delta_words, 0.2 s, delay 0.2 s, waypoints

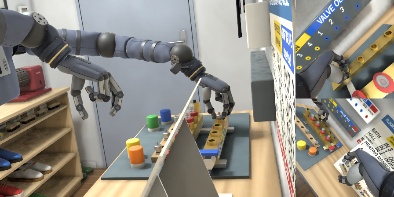R -136 185 795, 1 100 0, 100 -1 8, 46, tips 15 16 124, 24 77 125, 6 77 125, -10 40 66, -21 39 59. L 181 321 1116, 2 100 -2, -89 3 45, 13, tips 15 -32 124, 24 -60 125, 6 -59 124, -10 -43 56, -22 -42 51. Base. Camera 399, -3 21 98, 99 14 0

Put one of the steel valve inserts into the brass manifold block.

R right 1 cw 1 close 1t500500500i500500500m500499500l500500500 L tipaway 0 open 8t500504500i500495500m500496501r500501500l500500500 B500500500
